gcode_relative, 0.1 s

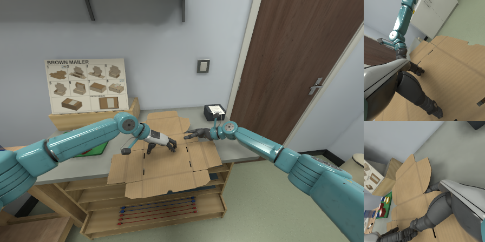R 629 -86 938, -14 98 -12, 82 5 -57, 71, tips 15 4 125, 21 90 126, 4 90 125. L 567 33 919, 24 1 -97, -2 100 0, 96, tips 15 12 123, 21 -105 125, 4 -107 125. Base. Head -7 34. Camera 168 -11 1350, 82 -11 -56, -13 -99 0

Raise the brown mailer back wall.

T1 G91 G1 X0.0 Y0.0 Z0.0 A0.0 B0.0 C0.0 S70.8
T2 G91 G1 X0.3 Y0.3 Z-8.9 A0.0 B0.0 C0.0 S95.6
